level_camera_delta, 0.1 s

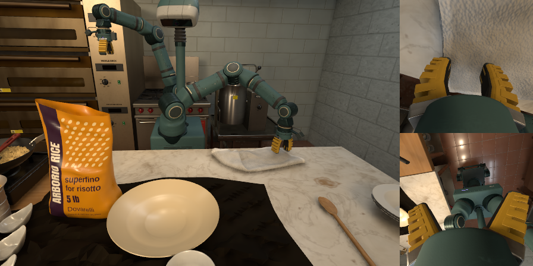R -482 42 1220, 0 100 0, -8 0 100, 87. L 406 458 976, 0 100 0, -93 0 -37, 48. Camera 490, 1 36 93, 100 -2 0

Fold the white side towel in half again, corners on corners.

R500500500 L499512500500500500499
